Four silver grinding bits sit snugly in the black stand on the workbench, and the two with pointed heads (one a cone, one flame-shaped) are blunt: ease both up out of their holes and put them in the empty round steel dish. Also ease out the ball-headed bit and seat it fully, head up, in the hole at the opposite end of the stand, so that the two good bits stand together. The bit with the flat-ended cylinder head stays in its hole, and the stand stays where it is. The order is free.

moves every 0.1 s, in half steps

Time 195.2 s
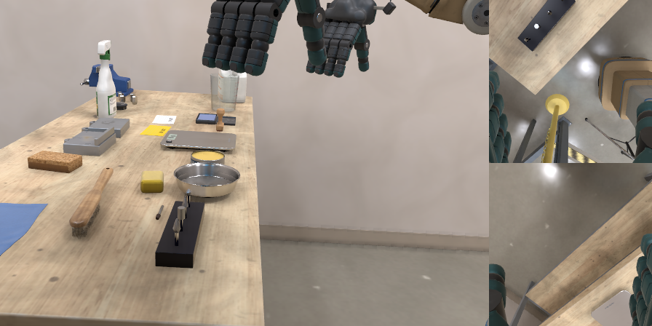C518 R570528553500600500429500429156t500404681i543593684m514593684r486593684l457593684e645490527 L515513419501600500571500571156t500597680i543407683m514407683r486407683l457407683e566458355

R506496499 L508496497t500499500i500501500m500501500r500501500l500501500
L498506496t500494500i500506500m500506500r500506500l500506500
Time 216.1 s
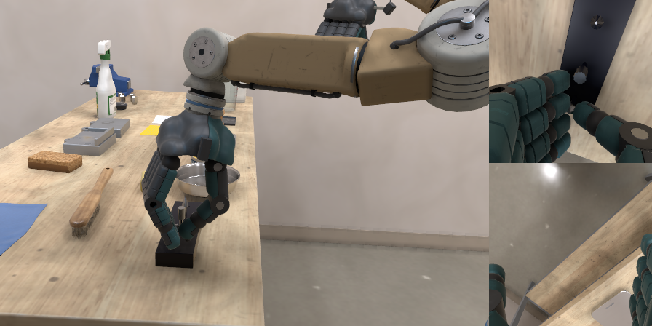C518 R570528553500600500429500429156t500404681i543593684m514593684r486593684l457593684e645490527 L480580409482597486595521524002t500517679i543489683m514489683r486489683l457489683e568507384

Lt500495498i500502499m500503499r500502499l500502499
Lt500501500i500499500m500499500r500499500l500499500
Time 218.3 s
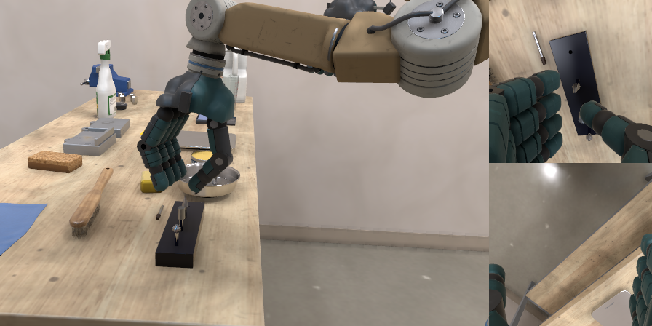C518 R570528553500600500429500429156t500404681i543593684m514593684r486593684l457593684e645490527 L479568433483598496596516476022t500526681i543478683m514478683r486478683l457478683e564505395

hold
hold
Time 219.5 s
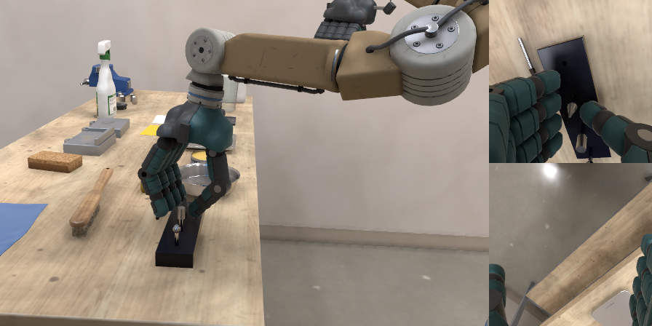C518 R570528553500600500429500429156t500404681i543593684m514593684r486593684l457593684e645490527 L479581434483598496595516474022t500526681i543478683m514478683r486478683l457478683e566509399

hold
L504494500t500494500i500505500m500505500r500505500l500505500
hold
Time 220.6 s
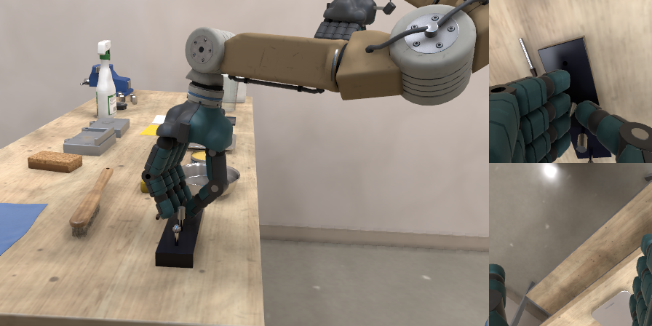C518 R570528553500600500429500429156t500404681i543593684m514593684r486593684l457593684e645490527 L479580434483598497595516474005t500520681i543489684m514489684r486489684l457489684e566509399

Lt500488496i500503499m500502499r500503499l500503499
Lt500487495i500504499m500504499r500504499l500504499
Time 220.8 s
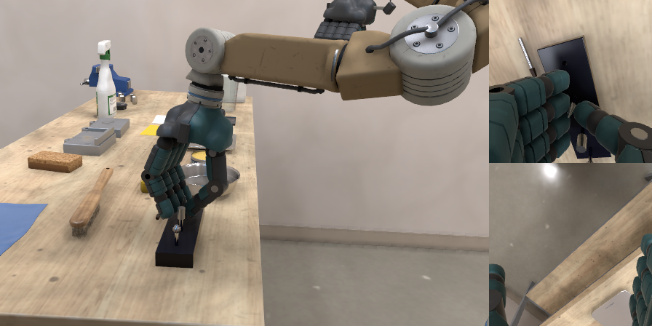C518 R570528553500600500429500429156t500404681i543593684m514593684r486593684l457593684e645490527 L479581434483598496595516474003t500517681i543488683m514488683r486488683l457488683e566509399

hold
Lm500504498
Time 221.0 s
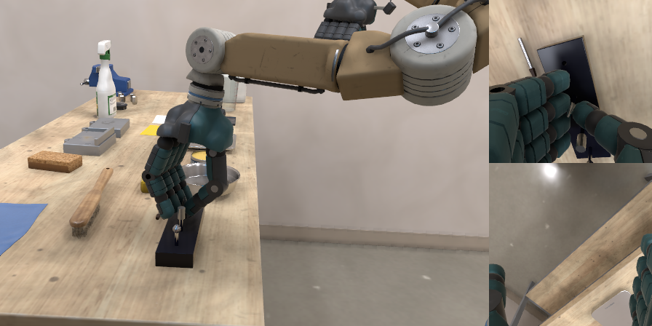C518 R570528553500600500429500429156t500404681i543593684m514593684r486593684l457593684e645490527 L479580434483598496595516474001t500516680i543489683m514489683r486489683l457489683e566509399

Lt500490496
L504488500m500505498
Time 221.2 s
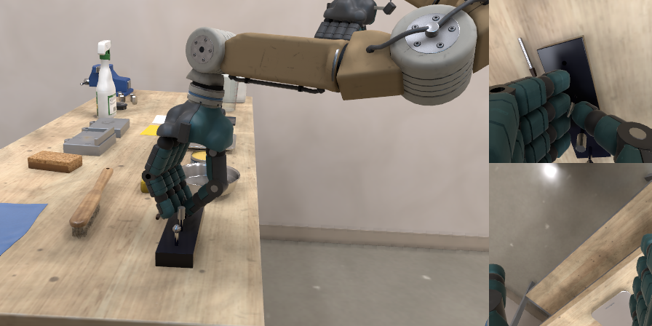C518 R570528553500600500429500429156t500404681i543593684m514593684r486593684l457593684e645490527 L479580434483598496595516474000t500515680i543489683m514489683r486489683l457489683e566509399

L504474500t500492497
L504460504502498500500
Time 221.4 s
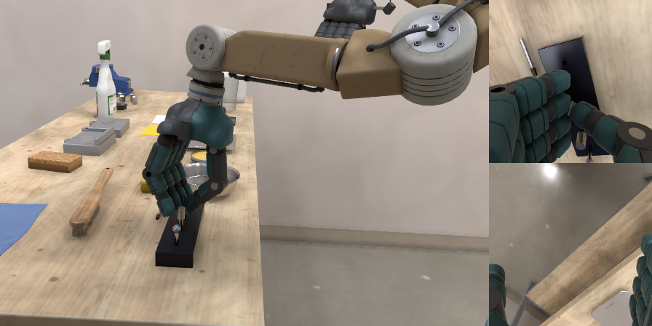C518 R570528553500600500429500429156t500404681i543593684m514593684r486593684l457593684e645490527 L479579434483598497595515474000t500514679i543490683m514490683r486490683l457490683e566508398

L503450510502496500500t500493497i500503498r500503498l500503498
L505448534506492497500t500493497i500502499r500502499l500502499
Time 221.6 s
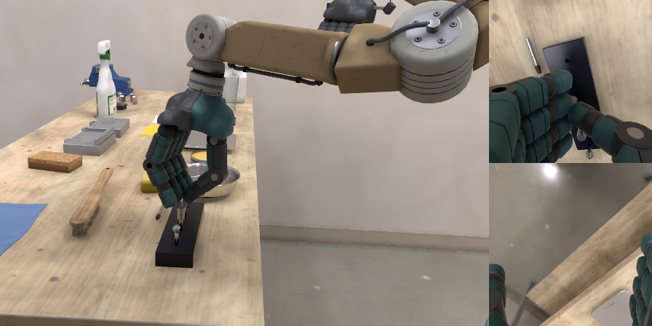C518 R570528553500600500429500429156t500404681i543593684m514593684r486593684l457593684e645490527 L479574435483599497596516475000t500510678i543492682m514492682r486492682l457492682e565507397

L509452567514482495500
L511460593518476494500
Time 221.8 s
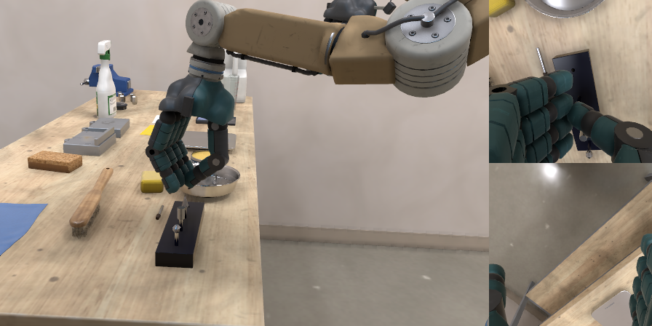C518 R570528553500600500429500429156t500404681i543593684m514593684r486593684l457593684e645490527 L479569442485599501597515482000t500510678i543492682m514492682r486492682l457492682e563505400

L504504478494506503500
hold
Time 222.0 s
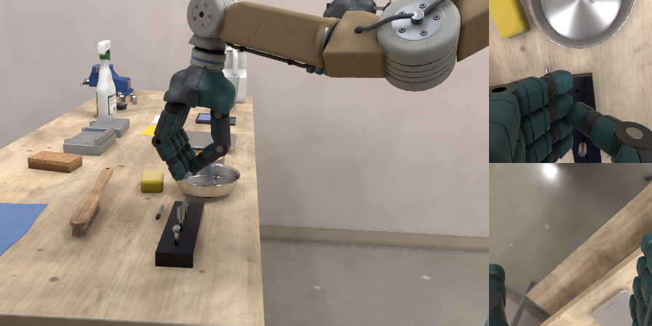C518 R570528553500600500429500429156t500404681i543593684m514593684r486593684l457593684e645490527 L479568445484599500597515482000t500509678i543492682m514492682r486492682l457492682e563505402

hold
R505494493 L502492498
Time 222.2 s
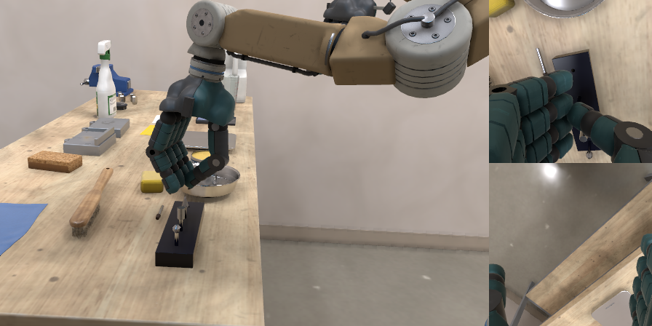C518 R570528552500600500429500429156t500404681i543593684m514593684r486593684l457593684e645490527 L479570439484599499596516479000t500509678i543492682m514492682r486492682l457492682e564506398

hold
L504496500500502500500t500496499m500501500
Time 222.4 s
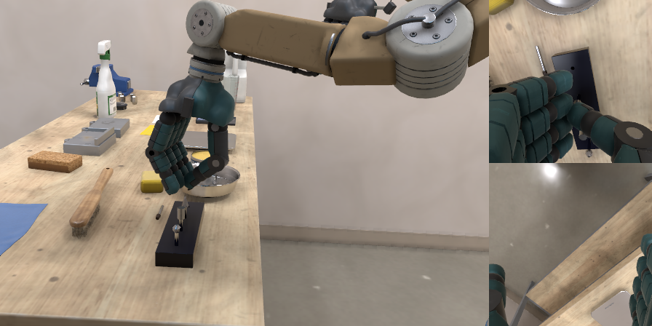C518 R570528552500600500429500429156t500404681i543593684m514593684r486593684l457593684e645490527 L479571439484599499596515479000t500509678i543492682m514492682r486492682l457492682e564506399

L503494486498504500500t500502501i500496501m500496501r500496501l500496501
L501496474496506502500t500511502i500490501m500492501r500492501l500490501
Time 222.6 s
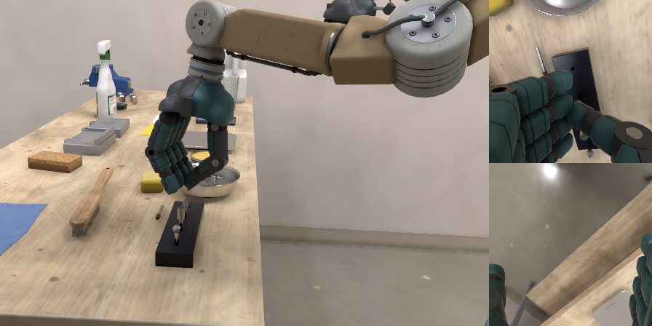C518 R570528553500600500429500429156t500404681i543593684m514593684r486593684l457593684e645490527 L479570438484599498596515477000t500510678i543491682m514491682r486491682l457491682e564506398

R505494493 L501506474496506502500t500516502i500487501l500487501
L502516480t500514502m500490501r500490501
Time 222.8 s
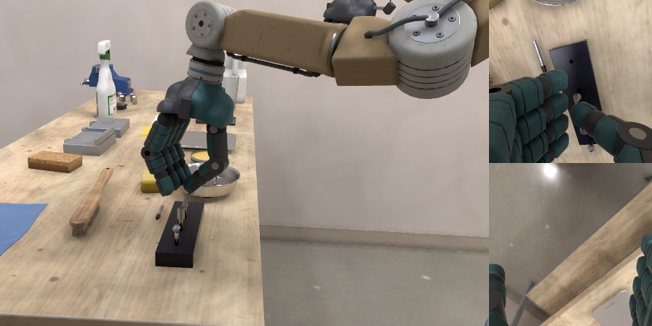C518 R570528553500600500429500429156t500404681i543593684m514593684r486593684l457593684e645490527 L479571435483599497595516475006t500516679i543485683m514485683r486485683l457485683e564506396

L503526490498502500500
L504532496m500496500r500496500
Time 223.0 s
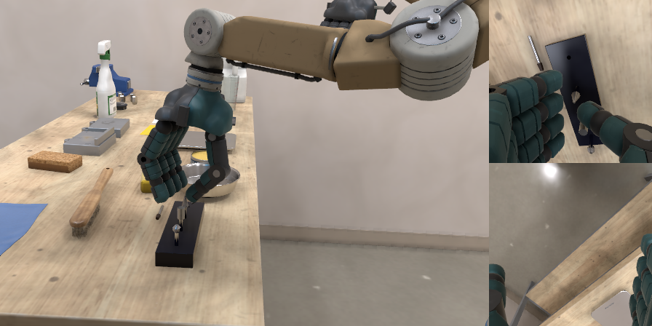C518 R570528552500600500429500429156t500404681i543593684m514593684r486593684l457593684e645490527 L479575434483599497595515474018t500523680i543480683m514480683r486480683l457480683e565507397

L504530502i500498500l500498500
L506522501
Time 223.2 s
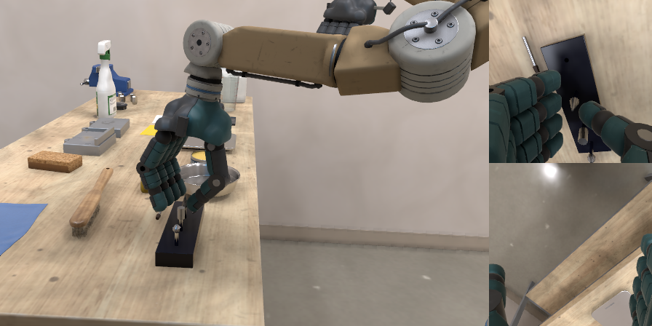C518 R570528553500600500429500429156t500404681i543593684m514593684r486593684l457593684e645490527 L478579434484599497595515474020t500525680i543478683m514478683r486478683l457478683e565508399

L506512497
L506504495
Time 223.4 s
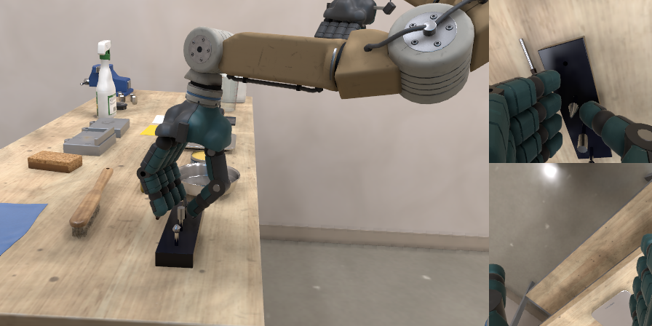C518 R570528553500600500429500429156t500404681i543593684m514593684r486593684l457593684e645490527 L479580434483599497595515474021t500525680i543478683m514478683r486478683l457478683e565508399

hold
L504496500
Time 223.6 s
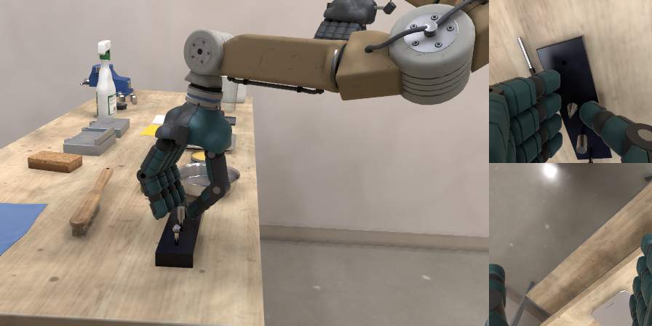C518 R570528552500600500429500429156t500404681i543593684m514593684r486593684l457593684e645490527 L479581434483599497595515474021t500525680i543478683m514478683r486478683l457478683e565508399

hold
hold
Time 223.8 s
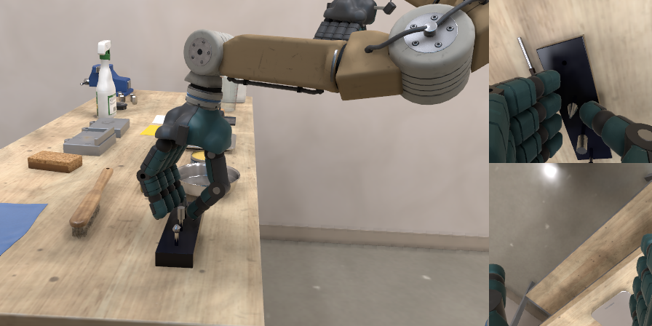C518 R570528552500600500429500429156t500404681i543593684m514593684r486593684l457593684e645490527 L479581434483599497595515474021t500525680i543478683m514478683r486478683l457478683e565508399

Lt500496500i500504500m500504500r500504500l500504500
Lt500495500i500505500m500505500r500505500l500505500
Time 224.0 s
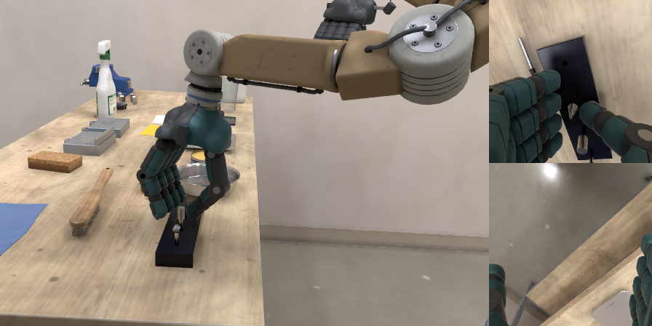C518 R570528553500600500429500429156t500404681i543593684m514593684r486593684l457593684e645490527 L478581434483599497595515474020t500525680i543478683m514478683r486478683l457478683e565508399

Li500505500m500505500r500505500l500505500
Lt500495500i500505500m500505500r500505500l500505500
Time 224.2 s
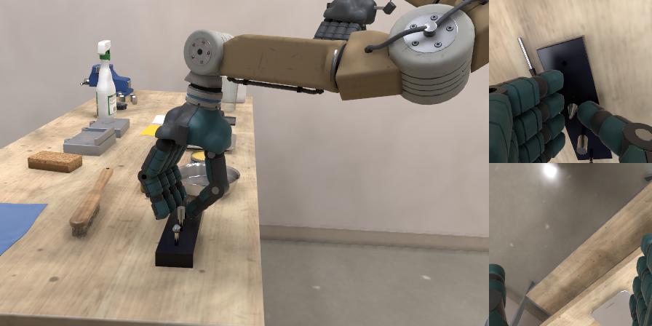C518 R570528553500600500429500429156t500404681i543593684m514593684r486593684l457593684e645490527 L479581434483599497595515474014t500522680i543482683m514482683r486482683l457482683e565508399

Lt500495500i500505500m500505500r500505500l500505500
Lt500495500i500505500m500505500r500505500l500505500
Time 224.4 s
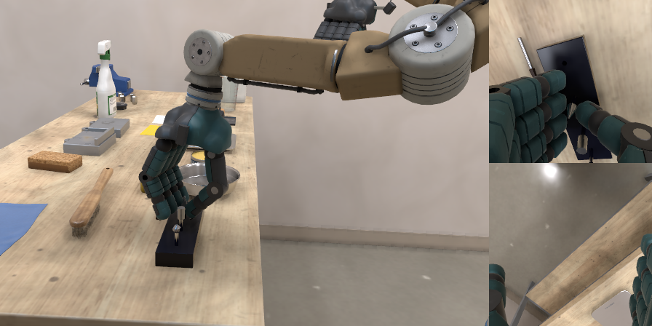C518 R570528553500600500429500429156t500404681i543593684m514593684r486593684l457593684e645490527 L479581434483599497595515474009t500520680i543485683m514485683r486485683l457485683e565508399

Lt500501500i500505500m500505500r500505500l500505500
Lt500501500i500505500m500500501r500505500l500505500
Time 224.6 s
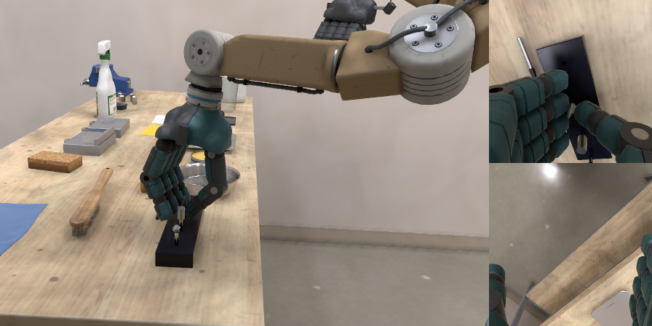C518 R570528553500600500429500429156t500404681i543593684m514593684r486593684l457593684e645490527 L479581434483599497595515474005t500519681i543487684m514487684r486487684l457487684e565508399

Li500505500m500499500r500505500l500505500
Lt500494498i500501499m500500499r500501499l500501499
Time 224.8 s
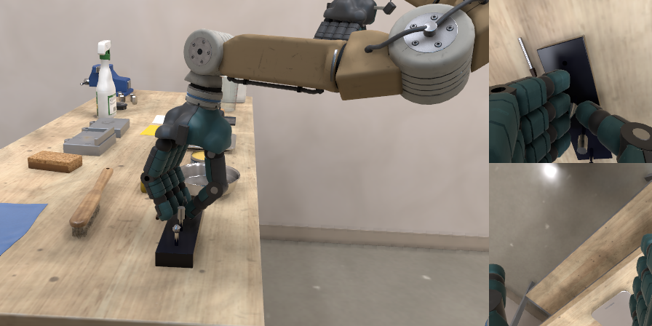C518 R570528553500600500429500429156t500404681i543593684m514593684r486593684l457593684e645490527 L478581434483599497595515474006t500520681i543489684m514489684r486489684l457489684e565508399

Lt500489496i500502498m500501498r500502498l500502498
Lt500485494i500504498m500503498r500504498l500504498
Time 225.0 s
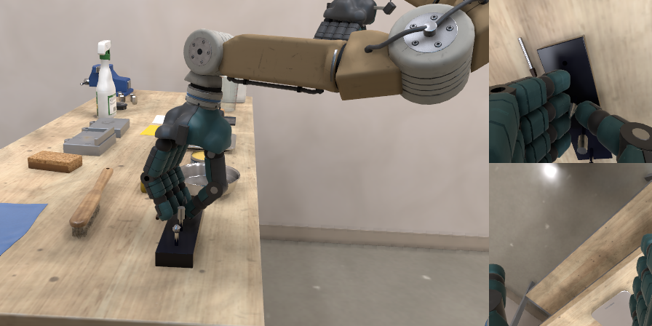C518 R570528553500600500429500429156t500404681i543593684m514593684r486593684l457593684e645490527 L478581434483599497595515474004t500519680i543489683m514489683r486489683l457489683e565508399

hold
Lm500504498
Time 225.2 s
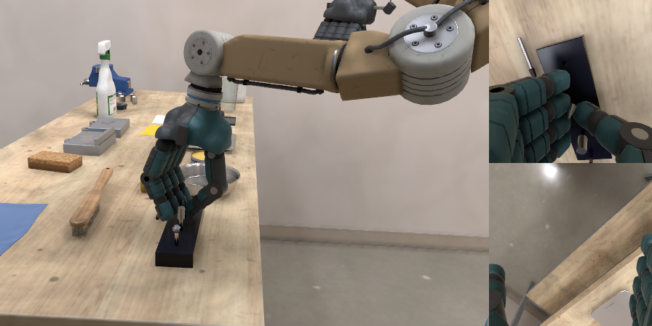C518 R570528553500600500429500429156t500404681i543593684m514593684r486593684l457593684e645490527 L479581434483599497595515474002t500517680i543489683m514489683r486489683l457489683e565508399

hold
L504490500
L504482500
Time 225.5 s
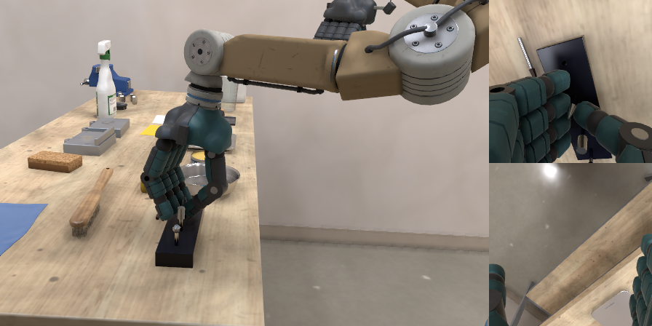C518 R570528553500600500429500429156t500404681i543593684m514593684r486593684l457593684e645490527 L479581434483599497595515474002t500517680i543489683m514489683r486489683l457489683e565508399

L504474500
L504470500
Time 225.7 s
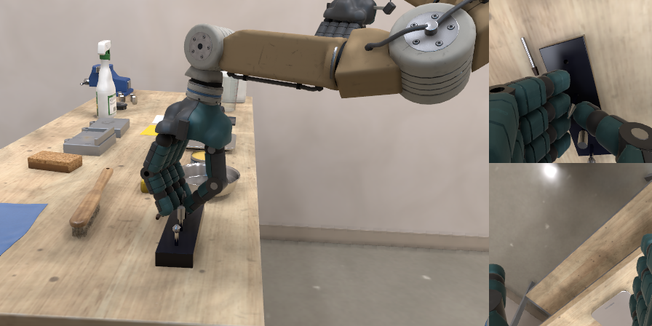C518 R570528553500600500429500429156t500404681i543593684m514593684r486593684l457593684e645490527 L479578434483598497595516474002t500517680i543489683m514489683r486489683l457489683e565508398

L506468503500498500500
L507460513504494500500
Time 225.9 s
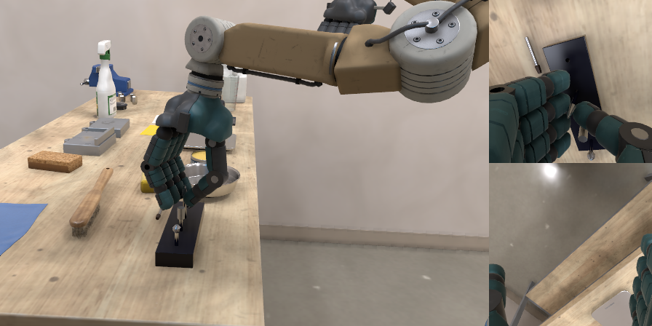C518 R570528553500600500429500429156t500404681i543593684m514593684r486593684l457593684e645490527 L479575434483599497595516475002t500517679i543489683m514489683r486489683l457489683e565507397

L507454533508490497500
L510456561512484495500t500490496m500505498
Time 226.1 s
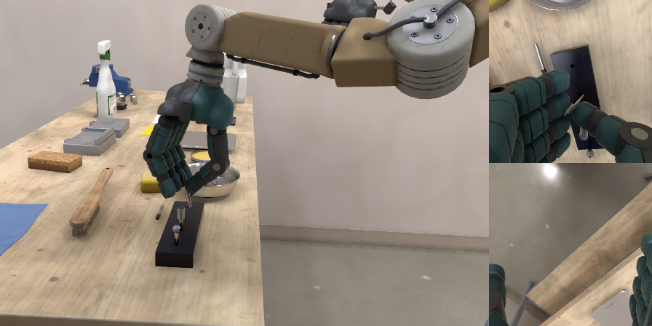C518 R570528552500600500429500429156t500404681i543593684m514593684r486593684l457593684e645490527 L479571439484599500597515480001t500516679i543488683m514488683r486489683l457489683e564506398

L515464587516478494500
L516472601520474494500
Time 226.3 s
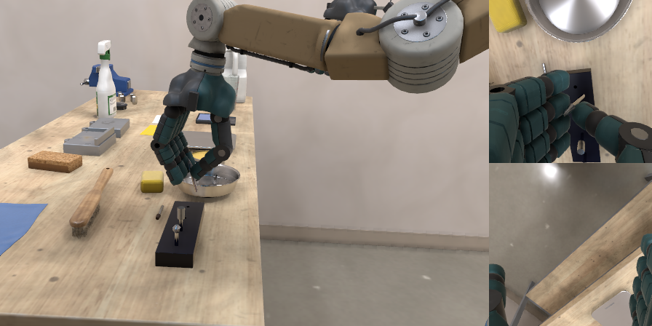C518 R570528553500600500429500429156t500404681i543593684m514593684r486593684l457593684e645490527 L480568449486599505598514489001t500516679i543488683m514488684r486488683l457488683e563505403

L516478601520472494500
L516484599521472492500
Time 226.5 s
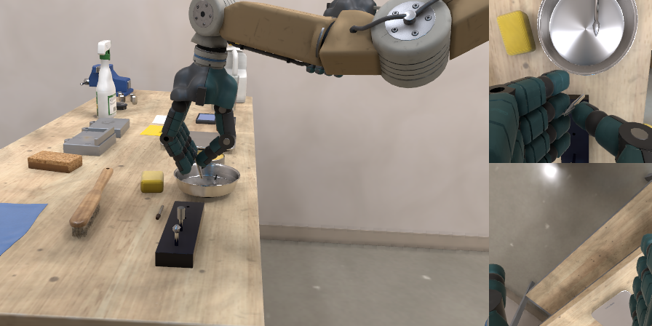C518 R570528553500600500429500429156t500404681i543593684m514593684r486593684l457593684e645490527 L482566461488599510599512501001t500516679i543488684m514488684r486488683l457488683e562505409

L516490599522472494500
L516496599520472494500
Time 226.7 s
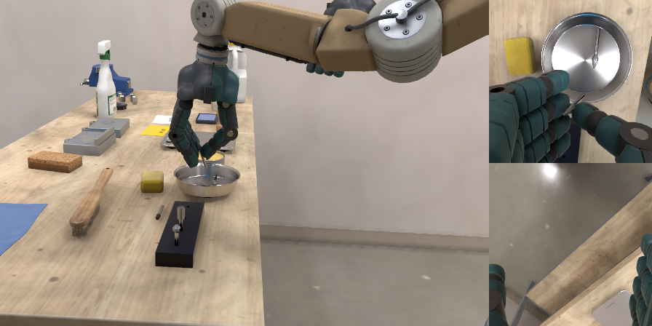C518 R570528553500600500429500429156t500404681i543593684m514593684r486593684l457593684e645490527 L483566472489598517599509512001t500516679i543488684m514488684r486488683l457488683e562504415

L515506595520476494500
L514516579516480496500t500492497m500507497
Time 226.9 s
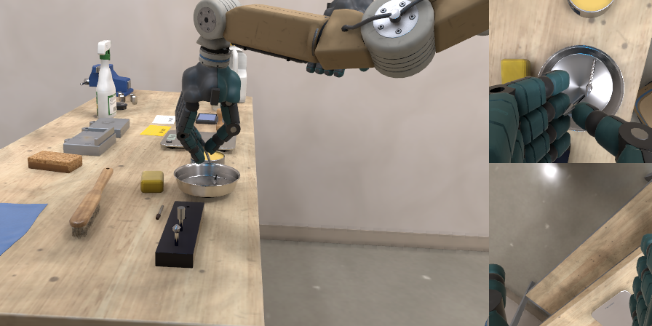C518 R570528553500600500429500429156t500404681i543593684m514593684r486593684l457593684e645490527 L484568482490597522598505521001t500516679i543488684m514488684r486488683l457488683e562503421

L511520555512486499500
L509510525506494499500
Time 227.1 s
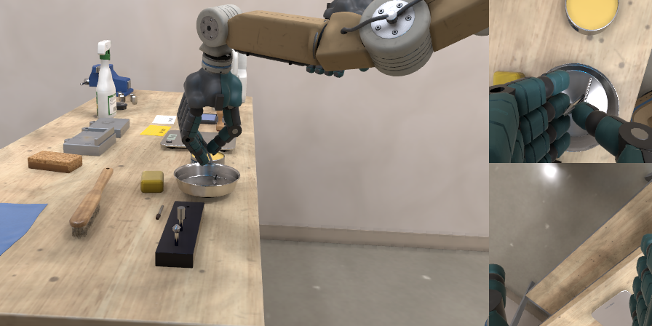C518 R570528553500600500429500429156t500404681i543593684m514593684r486593684l457593684e645490527 L484570487490596525597504525001t500516679i543488683m514488684r486488683l457488683e563503425

hold
hold
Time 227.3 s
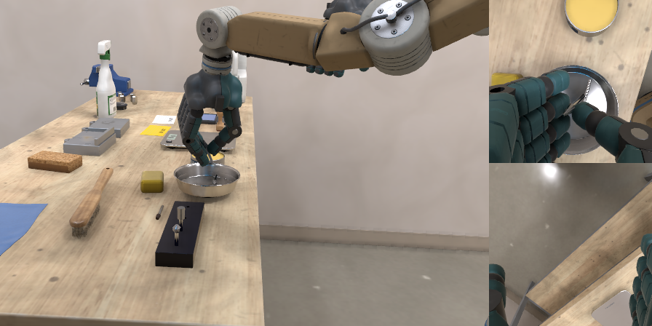C518 R570528553500600500429500429156t500404681i543593684m514593684r486593684l457593684e645490527 L484570487490596525596503526001t500516679i543488683m514488684r486488683l457488683e563503426

hold
L504518500
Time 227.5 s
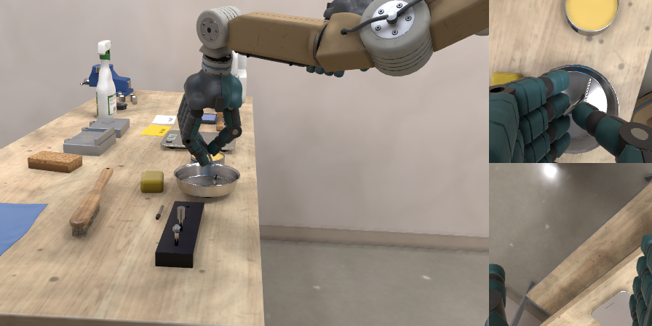C518 R570528552500600500429500429156t500404681i543593684m514593684r486593684l457593684e645490527 L484571487490596525597503526001t500516679i543488683m514488684r486488683l457488683e563503426

L500542502
L504546502
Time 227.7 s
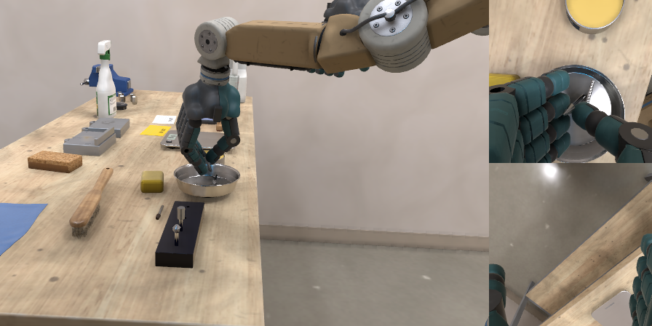C518 R570528553500600500429500429156t500404681i543593684m514593684r486593684l457593684e645490527 L484576487490596525597503526001t500516679i543488683m514488684r486488683l457488683e563502428

L506530499
L508514495
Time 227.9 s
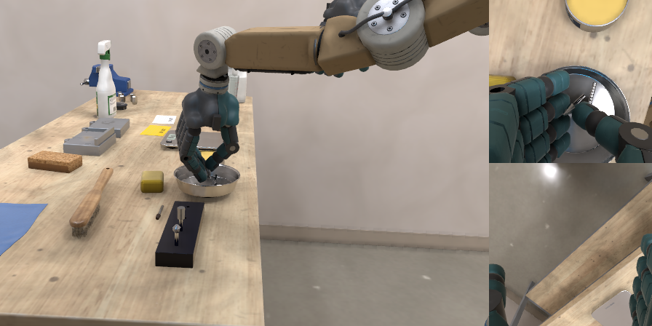C518 R570528553500600500429500429156t500404681i543593684m514593684r486593684l457593684e645490527 L483581488491596525597503526001t500516679i543488683m514488684r486488683l457488683e563502430

hold
hold
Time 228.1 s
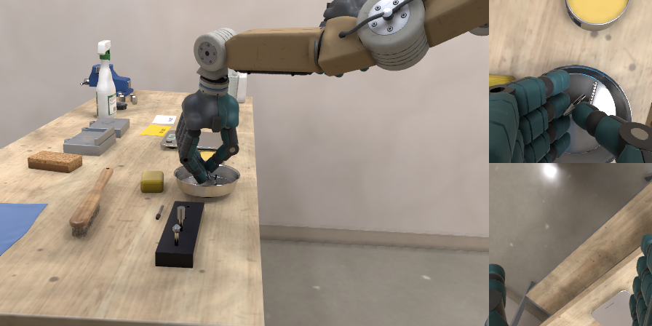C518 R570528553500600500429500429156t500404681i543593684m514593684r486593684l457593684e645490527 L483581487490596525597503526001t500516679i543488683m514488684r486488683l457488683e563502430

hold
Lt500494498i500504498m500506497r500504498l500504498
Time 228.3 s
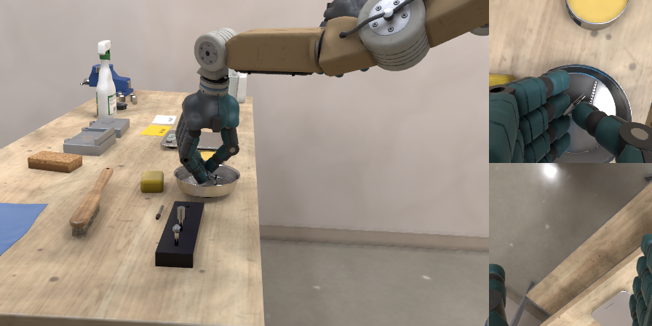C518 R570528552500600500429500429156t500404681i543593684m514593684r486593684l457593684e645490527 L483581487490596525597503526001t500516679i543488683m514488684r486488683l457488683e563502430

Lt500498499i500501499m500502499r500501499l500501499
Lt500501500i500499500m500499500r500499500l500499500
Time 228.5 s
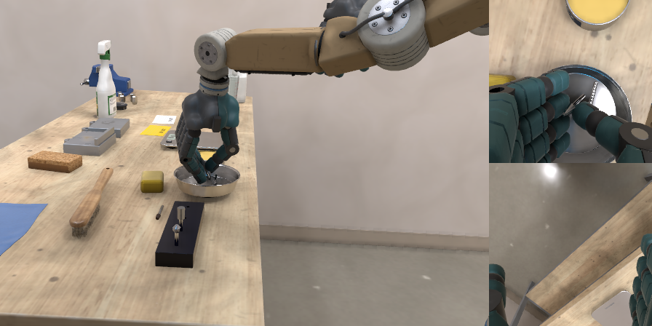C518 R570528553500600500429500429156t500404681i543593684m514593684r486593684l457593684e645490527 L483581488490596525597503526002t500516679i543488683m514488683r486488683l457488683e563502430

Lt500501500i500499500m500499500r500499500l500499500
Lt500502500i500498500m500498500r500498500l500498500
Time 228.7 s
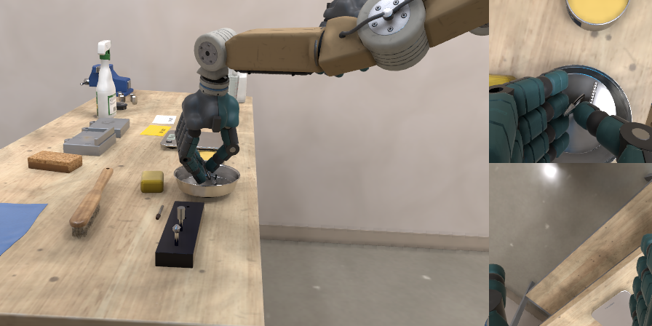C518 R570528553500600500429500429156t500404681i543593684m514593684r486593684l457593684e645490527 L483581488490596525597503526005t500517679i543487684m514487684r486487684l457487684e563502430

Lt500502500i500498500m500497500r500498500l500498500
Lt500506500i500493500m500492500r500493500l500493500
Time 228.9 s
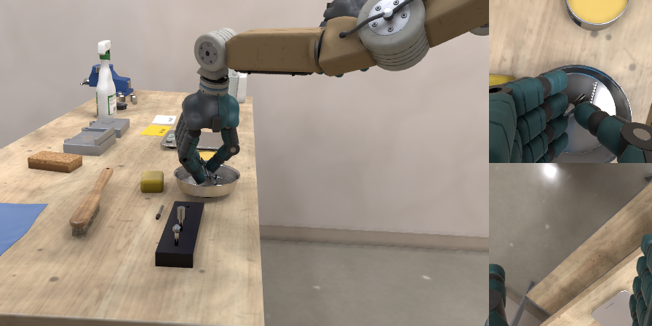C518 R570528553500600500429500429156t500404681i543593684m514593684r486593684l457593684e645490527 L483581487490596525597503526007t500518679i543486684m514486684r486486684l457486684e563502430

Lt500509501i500492500m500491500r500492500l500492500
Lt500507501m500493500
